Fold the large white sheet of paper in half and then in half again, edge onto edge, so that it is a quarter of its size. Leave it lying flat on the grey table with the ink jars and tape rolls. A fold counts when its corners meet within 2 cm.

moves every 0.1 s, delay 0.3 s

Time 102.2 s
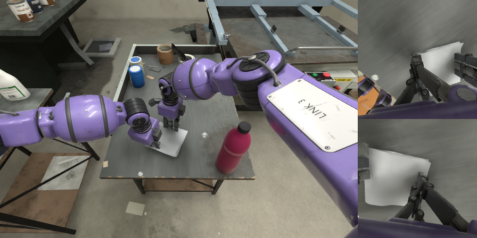C551 R491659367497600494537507593000e542553319 L471657342506599513537486592000e398571294

L500485500
L500477501
L503475499
L519484493
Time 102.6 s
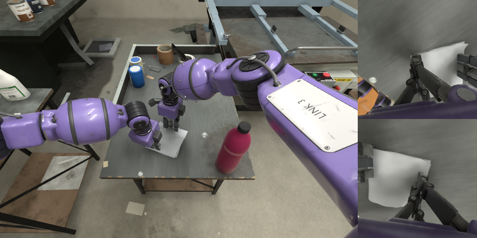C551 R491659367497600494537507593000e542553319 L471656341506599513537486592000e397569294

L535496486499500501500
L544501483
L542503485
L525513490
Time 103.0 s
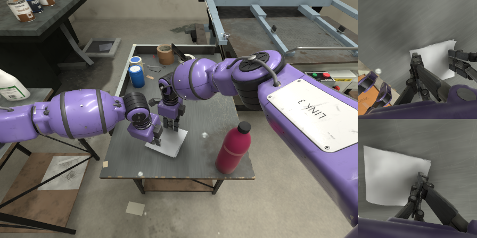C551 R491659367497600494537507593000e542553319 L477648339506599513537486592000e401569297

L507524497
L499526500
R500503500 L500521500e503506497
L500511500
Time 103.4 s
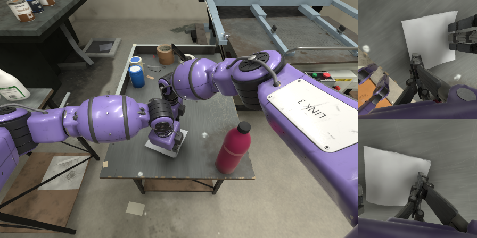C551 R491659367497600494537507593000e542553319 L491652334505599513537486592000e409575300

L500502500
L500493500
L499483500
L499476501
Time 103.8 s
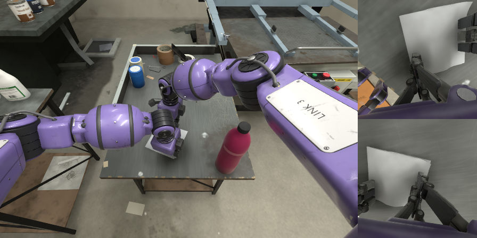C551 R491659367497600494537507593000e542554319 L491659334505599513537486592000e410577300

L500476501
L501485501
L500496500
hold
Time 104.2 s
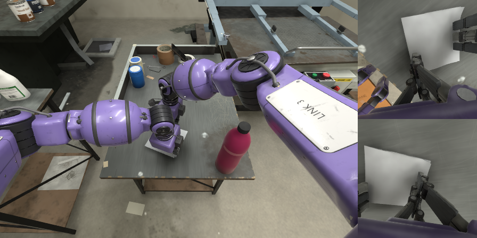C551 R491659367497600494537507593000e542554319 L491651334505599513537486592000e409573301

hold
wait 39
R501499500 L487492497503500499500
R500495499 L474484492506500498500
R499492499 L470482490506500497500
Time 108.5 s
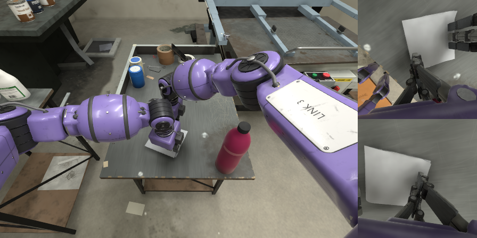C551 R491659367497600494537507593000e542554319 L491649334505599513537486592000e409572301

R499490499 L470482489506500497526
R501490500 L464480489507500497500
R501491500 L458478489509500496540
R500491499 L455477489509500496540
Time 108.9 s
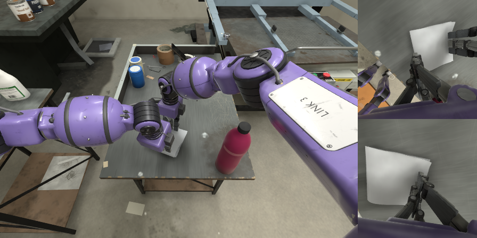C551 R491657367497600494537507593000e544551320 L480642330508597521536478590000e394566293

R499490499 L454477488509500496540
R500487499 L455477488510500496540
R500485499 L459479489509500497540
R500483499 L475487493505500498529
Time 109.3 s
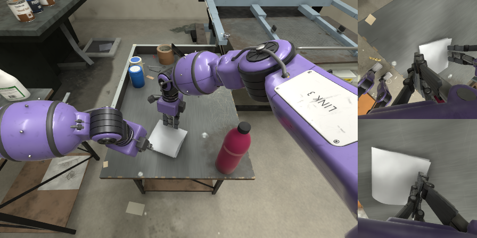C551 R491653367497600494537507593000e545547321 L462632325514593534535463586018e374551274

R501483499500500500526
R507475503 L500501501
R515467505499500500540
R518462504499500500540
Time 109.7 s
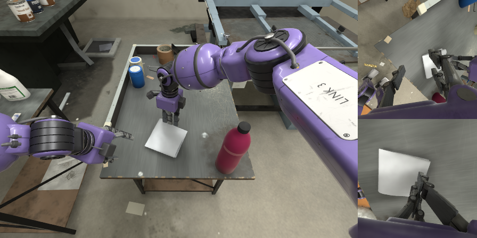C551 R491646366497600494537507593000e548542322 L448624321518588544533453582077e366538262

R518463503500500500540e519472500
R517463504500500500540
R516466505499500500540
R510479503499500500529
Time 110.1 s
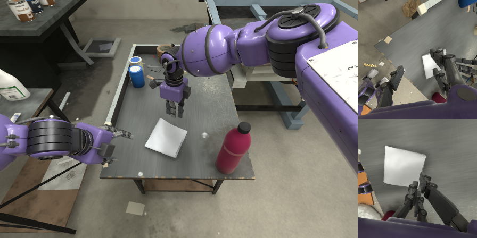C551 R497631368497600494537507593018e557530322 L448625322518588543533453582077e366538262

hold
R500501500
L499500500
R500500500
